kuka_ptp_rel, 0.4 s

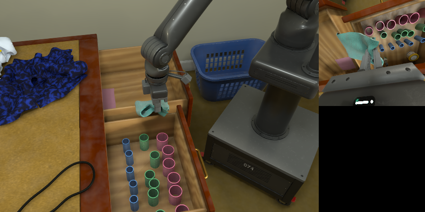R joints -63 47 6 84 -6 48 26, 305 610 247, 0 1 -100, -70 71 0, 11. Camera -87 1171 977, 39 -57 -73, -83 -56 0

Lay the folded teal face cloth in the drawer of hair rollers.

PTP_REL {A1 -3.78, A2 3.50, A3 -0.13, A4 -4.42, A5 -0.12, A6 0.92, A7 3.44}
GRIP(8.2)
